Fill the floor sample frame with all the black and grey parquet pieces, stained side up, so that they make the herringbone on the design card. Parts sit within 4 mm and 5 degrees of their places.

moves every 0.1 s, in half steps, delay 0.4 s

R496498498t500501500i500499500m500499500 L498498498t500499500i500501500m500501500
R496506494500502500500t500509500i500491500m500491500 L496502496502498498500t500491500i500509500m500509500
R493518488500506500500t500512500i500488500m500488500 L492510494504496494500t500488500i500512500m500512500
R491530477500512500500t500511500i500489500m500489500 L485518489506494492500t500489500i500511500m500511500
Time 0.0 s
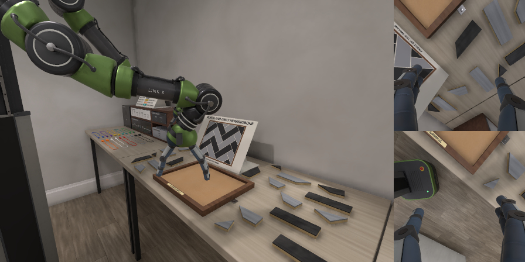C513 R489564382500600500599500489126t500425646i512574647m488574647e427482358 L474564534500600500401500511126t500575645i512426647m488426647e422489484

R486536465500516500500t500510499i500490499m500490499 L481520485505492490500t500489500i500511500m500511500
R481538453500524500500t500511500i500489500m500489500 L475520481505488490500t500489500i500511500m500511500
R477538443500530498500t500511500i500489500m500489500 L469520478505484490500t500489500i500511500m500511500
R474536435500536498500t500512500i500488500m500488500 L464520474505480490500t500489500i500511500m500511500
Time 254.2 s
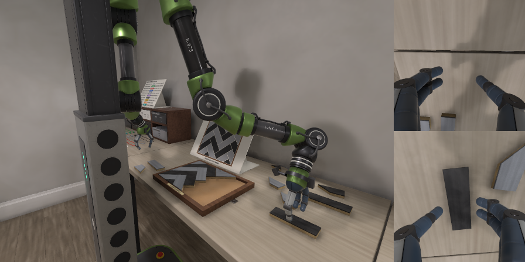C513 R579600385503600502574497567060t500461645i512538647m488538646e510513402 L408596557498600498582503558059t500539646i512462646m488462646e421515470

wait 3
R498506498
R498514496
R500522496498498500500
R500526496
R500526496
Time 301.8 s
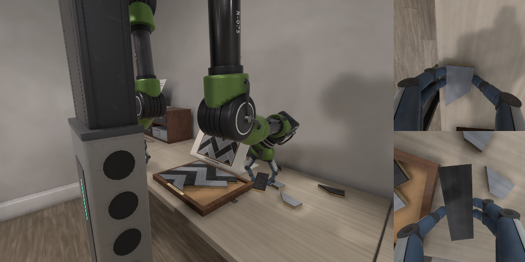C513 R563590420503600499590497456043t500470645i512530647m488530647e517517353 L418606496497600498579503561043t500530645i512470646m488470647e456516425

R452498503500458500500
R452498505500458500500
R452498505500458500500
R454500505500458502500
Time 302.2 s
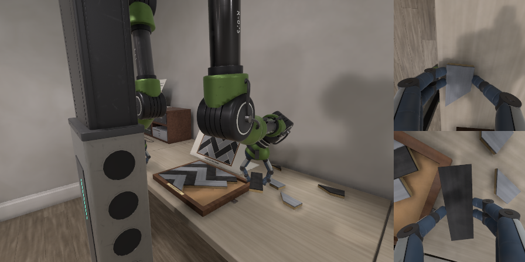C513 R558590421503600499596497472043t500470645i512530647m488530647e516517353 L418606496497600498579503561043t500530645i512470646m488470647e456516425

R454500505500458502500
R452500505500458502500
R452498505502456500500
R452498505504456500500 Li500508499m500508498
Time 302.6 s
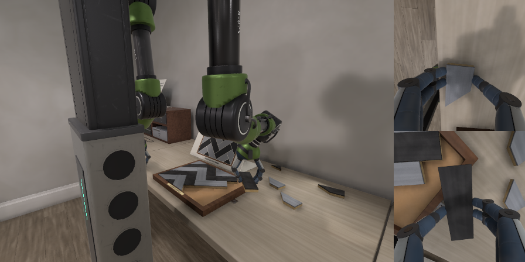C513 R549590422504600500600496498043t500470645i512530647m488530647e516517353 L418606496497600498579503561043t500530645i512470646m488470647e456516425

R454498505506458498500
R452498505508458496500
R454498505510458495500
R454498505510458495500
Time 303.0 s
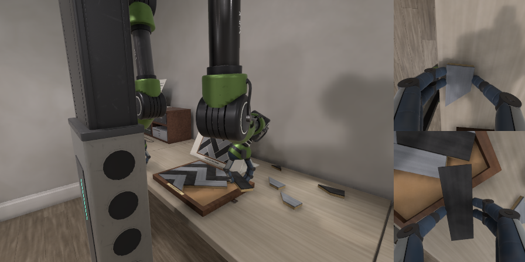C513 R542590423503600501598497521043t500470645i512530647m488530647e515517352 L418606496497600498579503561043t500530645i512470646m488470647e456516425

R454498505510458495500
R454500505508458496500
R454500505510458495500
R454500505512458493500
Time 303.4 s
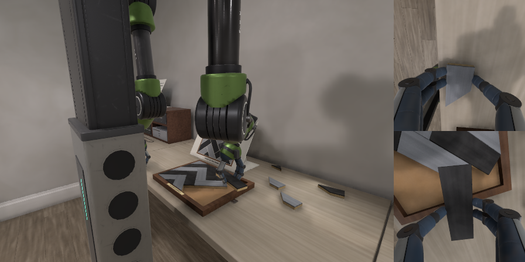C513 R533590424505600507587492549043t500470645i512530647m488530647e514517350 L418606496497600498579503561043t500531645i512470647m488471647e456516425

R454500503514458493500
R452498503514458491500
R452498503514458491500
R452498503515460491500t500508499i500492498m500492498
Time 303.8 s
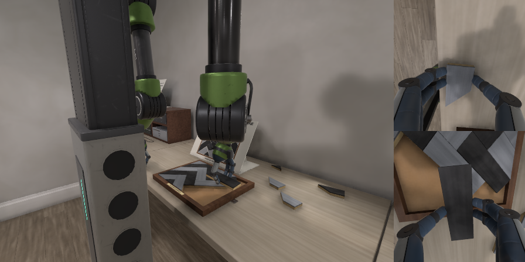C513 R525590426505599514571487569043t500470645i512530647m488530647e514517348 L418606496497600498579503561043t500531645i512470647m488471647e456516425

R454500503519460491500
R454500503519460491500
R456504501517460491500
R458508500516462493500
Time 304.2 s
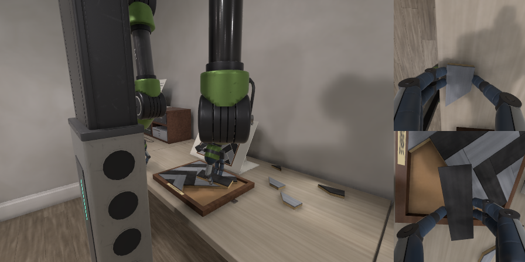C513 R516590427506597524550477583043t500470645i512530647m488530647e514517344 L418606496497600498579503561043t500531645i512470647m488471647e456516425

R464516500512466495500
R470520502508472496500
R478524501500480496500
R484526501494486498500
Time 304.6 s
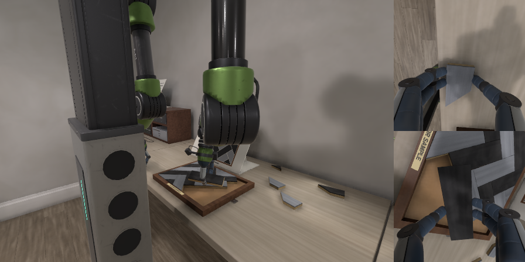C513 R508590428504593535527465590043t500469646i512529647m488529646e515516340 L418606496497600498579503561043t500531645i512470647m488471647e456516425

R492522502492492498500
R496516500
R500508498496500498500
R500502498
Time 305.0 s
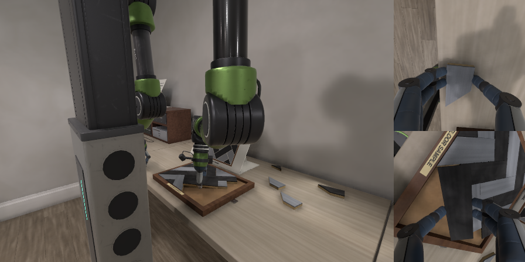C513 R503594428501592539511461591043t500469646i512529647m488529646e517516339 L418606496497600498579503561043t500531645i512470647m488471647e456516425

hold
hold
R498504502486500499500
R498510506474500498500
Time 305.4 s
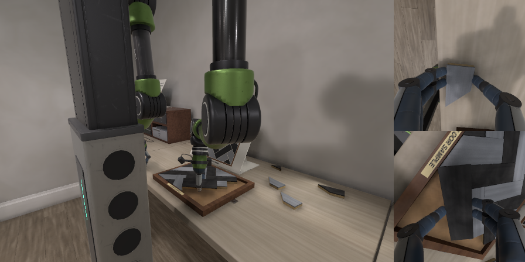C513 R502597428501593536509464593043t500469646i512529647m488529646e516517342 L418606496497600498579503561043t500531645i512470647m488471647e456516425

R498516508476500497500
R498520504
R500522500
R500516498
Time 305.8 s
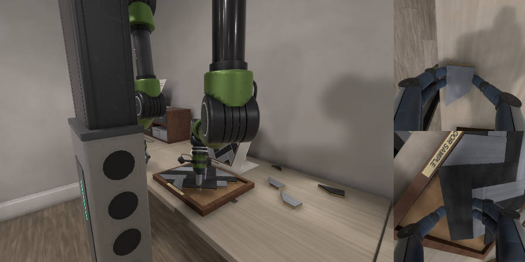C513 R502597428501594534509467594043t500469646i512529647m488529646e516517344 L418606496497600498579503561043t500531645i512470647m488471647e456516425

R500510498
hold
hold
hold
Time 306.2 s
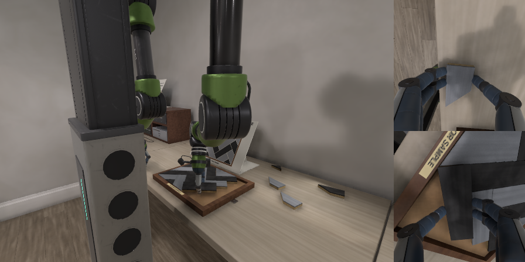C513 R502601429502597523508477597043t500469646i512529647m488529646e515517352 L418606496497600498579503561043t500531645i512470647m488471647e456516425

Rt500507499i500495499m500495499
Rt500502500i500498500m500498500
Rt500499500i500501500m500501500
Rt500498500i500502500m500502500
Rt500497500i500504500m500504500
Rt500496500i500504500m500504500
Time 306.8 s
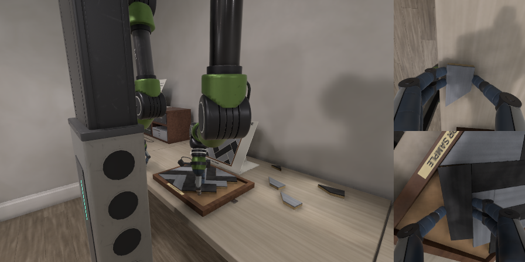C513 R502602429502597523508477597043t500469646i512529647m488529646e515517352 L418606496497600498579503561043t500531645i512470647m488471647e456516425

Rt500494500i500507500m500507500
hold
Rt500495500
hold
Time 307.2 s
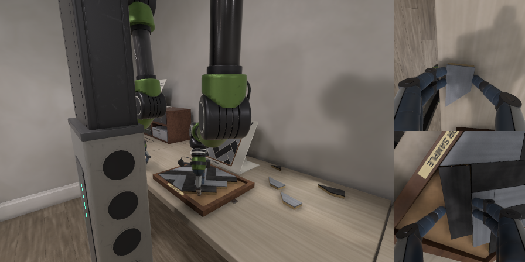C513 R502602429502597523508477597049t500466646i512532647m488532647e515517352 L418606496497600498579503561043t500531645i512470647m488471647e456516425

hold
Rt500497500
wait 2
R500500502
R500500506
R499500510
R497500510
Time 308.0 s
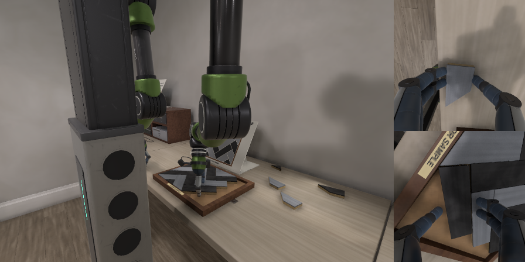C513 R502602429502597523508477597060t500461645i512538647m488538647e515517352 L418606496497600498579503561043t500531645i512470647m488471647e456516425

R495500512
R493502510t500501500
hold
Rt500502500
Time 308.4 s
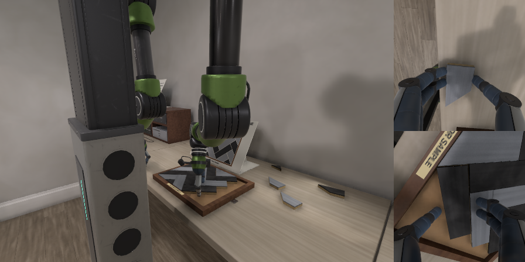C513 R502602430502597523508477597062t500459645i512538647m488538647e515517353 L418606496497600498579503561043t500531645i512470647m488471647e456516425

hold
Rt500502500
R500500502t500502500
R500500500t500502500
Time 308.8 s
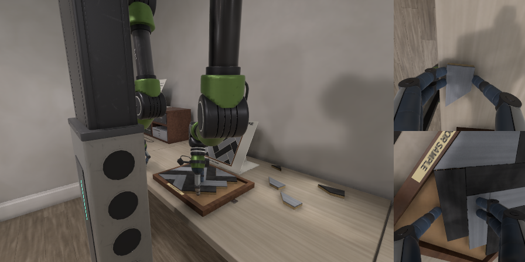C513 R501602432502597523508477597062t500459645i512538647m488538647e514517355 L418606496497600498579503561043t500531645i512470647m488471647e456516425

R500496496t500502500
R500492492
R500478492t500502500
R502468494
R508470500498496502500t500500501
R516480505494492502500t500499500
R527486512496486502500
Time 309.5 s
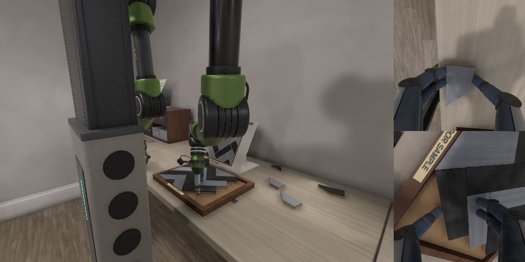C513 R501601431502597523508477597060t500461645i512538647m488538647e514517355 L418606496497600498579503561043t500531645i512470647m488471647e456516425

R535484518500480500500
R549478523504472496500
R560472529506464492500
R570466534505460490500
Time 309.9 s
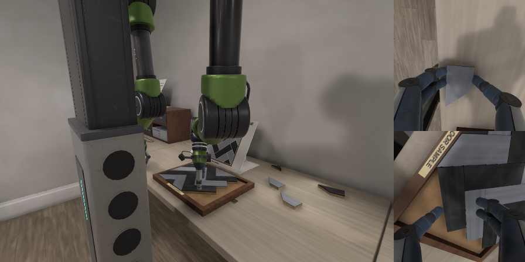C513 R502597431501598522507478597060t500461646i512538647m488538647e515517354 L418606496497600498579503561043t500531645i512470647m488471647e456516425

R574460534505458488500
R576454536505458486500
R576452536503458486500
R578448537499458486500
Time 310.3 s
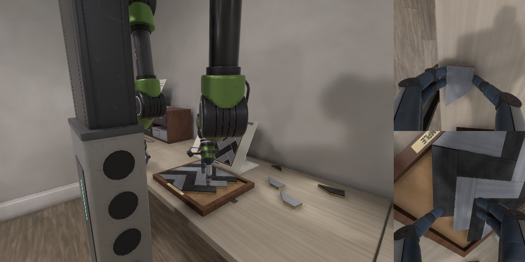C513 R512592436498597523487477596060t500461645i512538647m488538647e515517356 L418606496497600498579503561043t500531645i512470647m488471647e456516425

R580444537495458486500
R580440539491456486500
R580438539489456489500
R581434541489456489500
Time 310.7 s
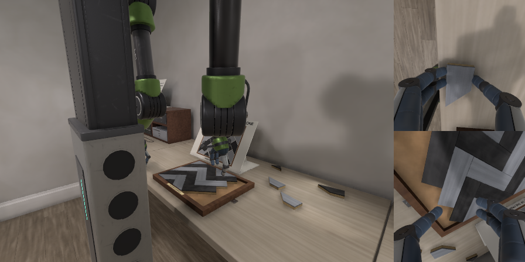C513 R525585443499597525461476589060t500461645i512538647m488538647e515517358 L418606496497600498579503561043t500531645i512470647m488471647e456516425

R581430541487456491500
R578428539488456493500
R576428538488456493500
R576428536490456495500
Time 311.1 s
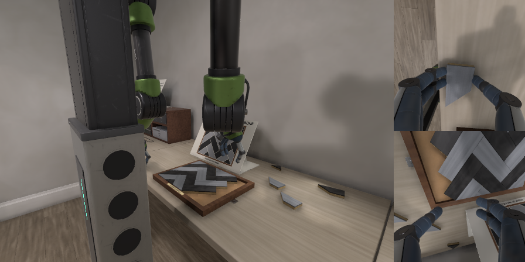C513 R540574450499598520437484576060t500461645i512538647m488538647e517516366 L418606496497600498579503561043t500531645i512470647m488471647e456516425

R578426535490456495500
R580426535490456497500
R582428535488456499500
R582432537490456499500
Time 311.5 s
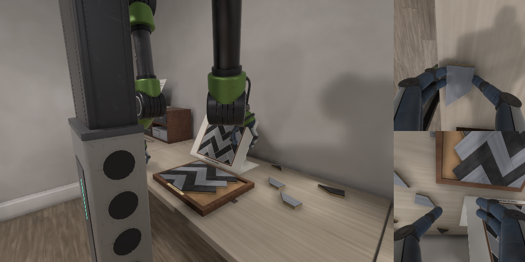C513 R554562457499599512418492557060t500461645i512538647m488538647e520514376 L418606496497600498579503561043t500531645i512470647m488471647e456516425

R582434539492456500500
R580434537496456500500
R580436537498456498500
R578440535500456498500
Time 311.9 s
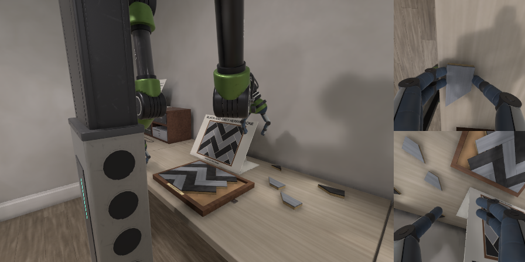C513 R569549464497600505406496533060t500461645i512538647m488538647e526510386 L418606496497600498579503561043t500531645i512470647m488471647e456516425

R576446538502456498500
R576452538502456500500
R576456538502456500500
R576462536502456498500
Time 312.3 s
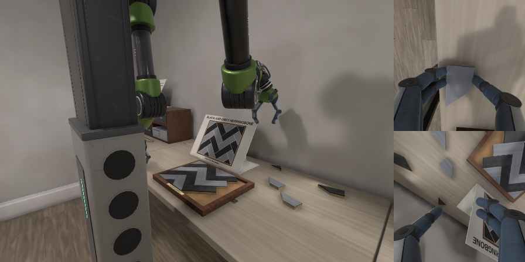C513 R583538471496600500400496507060t500461645i512538647m488538647e533504395 L418606496497600498579503561043t500531645i512470647m488471647e456516425

R572466532502458498500
R562472526502464498500
R549476523502472500500
R537484516502480500500
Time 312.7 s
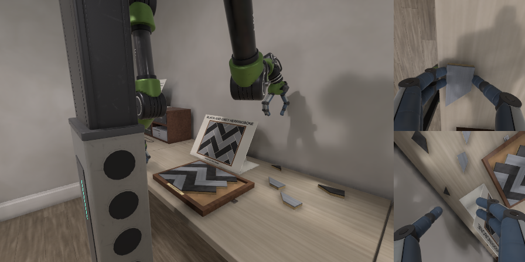C513 R597529479496600500402496479060t500461645i512538647m488538647e541498401 L418606496497600498579503561043t500531645i512470647m488471647e456516425

R525488511502486500500
R512494503
hold
hold
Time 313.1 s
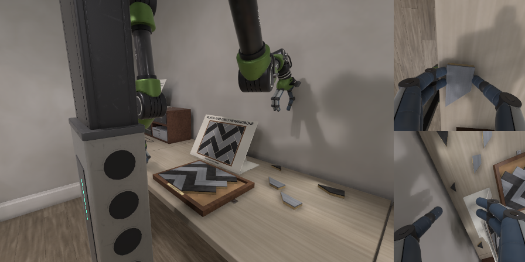C513 R608525484497600499409497459060t500461645i512538647m488538647e549492406 L418606496497600498579503561043t500531645i512470647m488471647e456516425

hold
hold
hold
R500498496500498500500
hold
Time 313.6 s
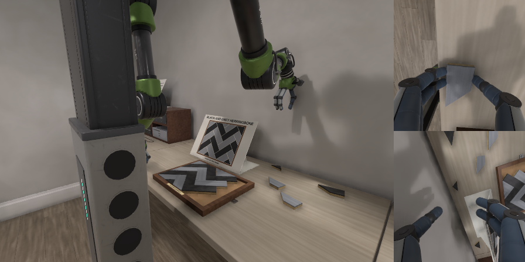C513 R610524485497600499411497455060t500461645i512538647m488538647e551490407 L418606496497600498579503561043t500531645i512470647m488471647e456516425

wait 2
L500492498
L500484498
L500472498
L500464498500500498500
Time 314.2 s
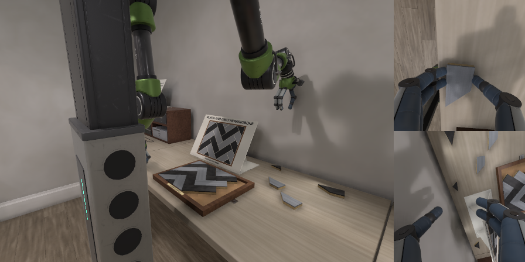C513 R610524485497600499411497454060t500461645i512538647m488538647e551490407 L418606496497600498579503561043t500531645i512470647m488471647e456516425

L508458500500504498500
L518456499500508498500
L534464500500514500500
L548474499500520500500
